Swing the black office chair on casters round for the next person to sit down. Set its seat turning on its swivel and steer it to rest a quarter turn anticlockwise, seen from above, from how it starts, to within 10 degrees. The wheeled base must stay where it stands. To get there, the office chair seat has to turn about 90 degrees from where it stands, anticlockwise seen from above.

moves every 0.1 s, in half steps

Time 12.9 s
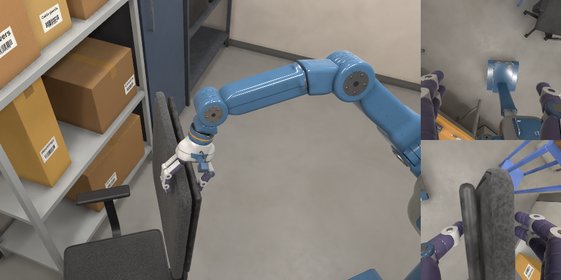C547 R488700398474594476408468475068t500456646i512541646m488540646e587633431 L583642275500600500460500592126t500575645i512426647m488426647e656616307

R518508543514488499500
R518504548514488499500
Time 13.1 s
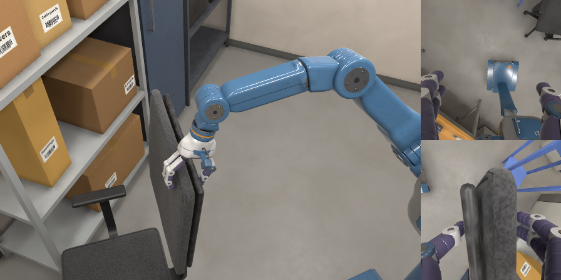C547 R490700402475595479410469469068t500458646i512543646m488542646e588632433 L583642275500600500460500592126t500575645i512426647m488426647e656616308

R515502549513490498500
R513502548512490499500
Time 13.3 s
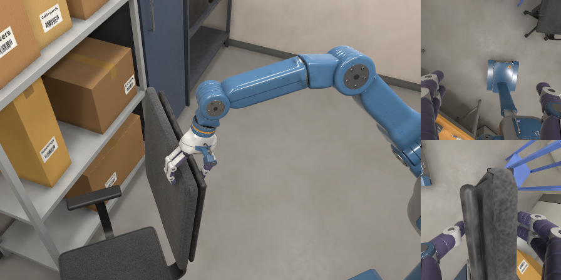C547 R490700407476595482411471464067t500458646i512543646m488543646e588632436 L583642275500600500460500592126t500575645i512426647m488426647e656616308

R513502548513488500500
R511500549513488500500
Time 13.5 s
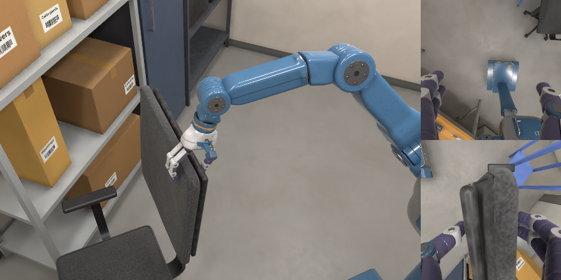C547 R491700411476596485414472458067t500459646i512543646m488543646e589631438 L583642275500600500460500592126t500575645i512426647m488426647e656616308

R508500549513490500500
R508502549512488502500
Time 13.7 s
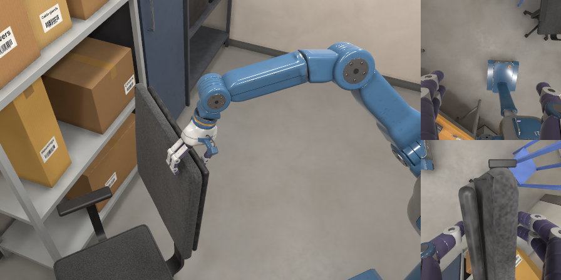C547 R491700416476596488416473453067t500459646i512543646m488543646e589632440 L583642275500600500460500592126t500575645i512426647m488426647e656616308

R506500548512488502500t500512498i500491500m500489500
R505500550512490502500
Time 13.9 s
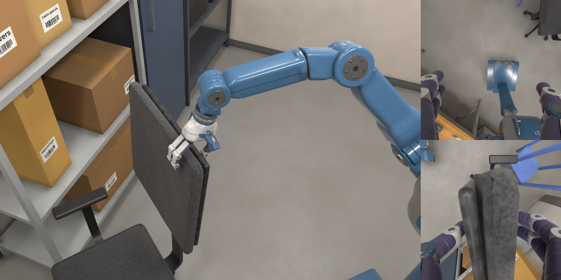C547 R491700420475596490419474448067t500459646i512543646m488543646e589632442 L583642275500600500460500592126t500575645i512426647m488426647e656616308

R505502550512490504500
R504502552513490505500
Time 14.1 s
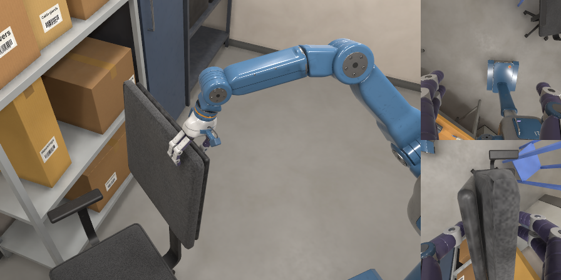C547 R490701425473596493422474443066t500460645i512543646m488543646e590632445 L583642275500600500460500592126t500575645i512426647m488426647e656616308

R502502553513490505500
R501502550512488504500
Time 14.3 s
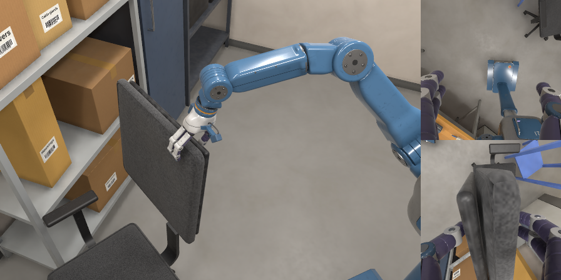C547 R489701430471596495426475438066t500460645i512543646m488543646e591632447 L583642275500600500460500592126t500575645i512426647m488426647e656616308

R500502547512488504500
R497502548512490504500
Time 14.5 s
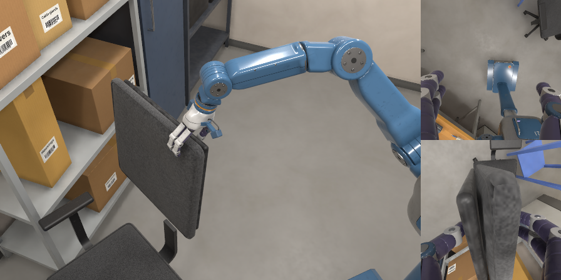C547 R489701433470595497429475434066t500460645i512543646m488543646e591633450 L583642275500600500460500592126t500575645i512426647m488426647e656616308

R494502549511490506500
R494500549511490506500
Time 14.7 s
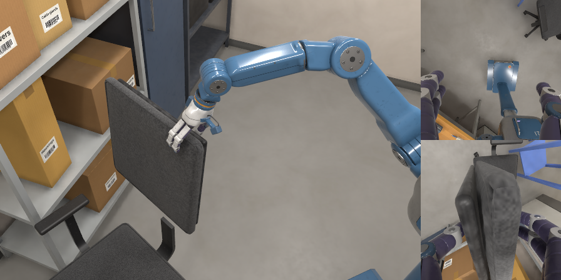C547 R487701438467595499433476429066t500460645i512543646m488543646e591634452 L583642275500600500460500592126t500575645i512426647m488426647e656616308

R494500549512490507500
R493500548510490507500
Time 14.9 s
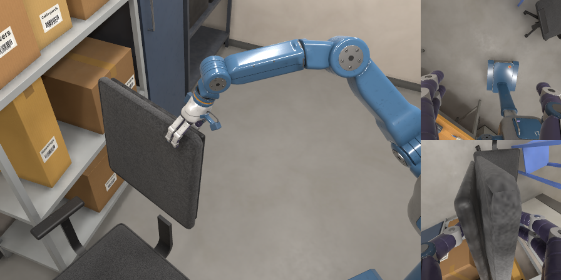C547 R485701443465594501438477425066t500460645i512542646m488543646e591635454 L583642275500600500460500592126t500575645i512426647m488426647e656616308

R492500545510490507500
R490500545510490507500
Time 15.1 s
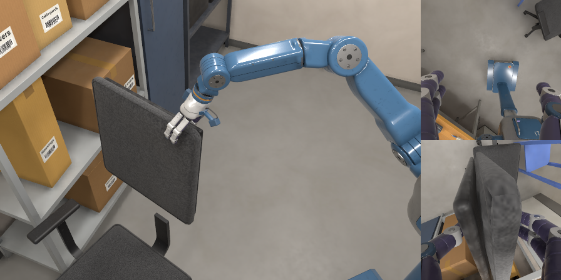C547 R483701447462593502442478421066t500460645i512542646m488543647e591636456 L583642275500600500460500592126t500575645i512426647m488426647e656616307

R489500542510490507500
R490498540507490508500
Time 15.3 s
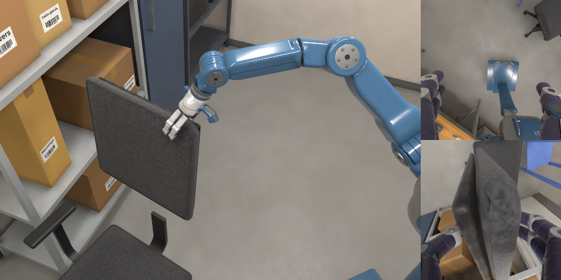C547 R481701451459591502447478418066t500459645i512541646m488543647e591637457 L583642275500600500460500592126t500575645i512426647m488426647e656616307

R491498538507490508500
R490498536507490508500
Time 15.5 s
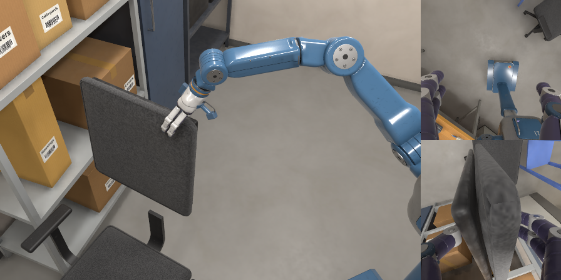C547 R480701453457590502450478416066t500459645i512541646m488542647e590638459 L583642275500600500460500592126t500575645i512426647m488426647e656616307

R491498534507492508500
R492498532506492510500t500511499i500494500m500489499
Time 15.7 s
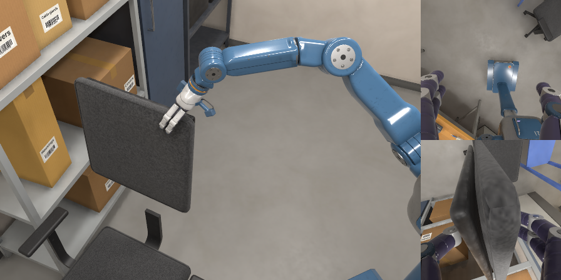C547 R477701457454589502456479413066t500459645i512541646m488542647e590640460 L583642275500600500460500592126t500575645i512426647m488426647e656616307

R492498532504492509500
R493496530505494507500
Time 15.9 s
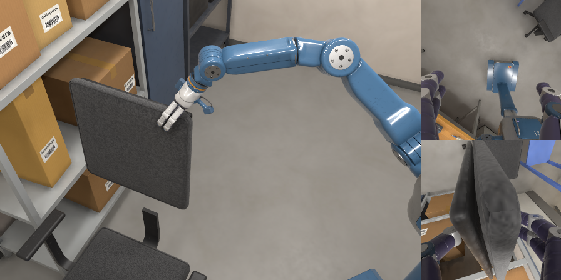C547 R475701460451587501460479411066t500458645i512541646m488542647e590641461 L583642275500600500460500592126t500575645i512426647m488426647e656616307

R494496528505494507500t500513498i500495500
R497498523503494506500
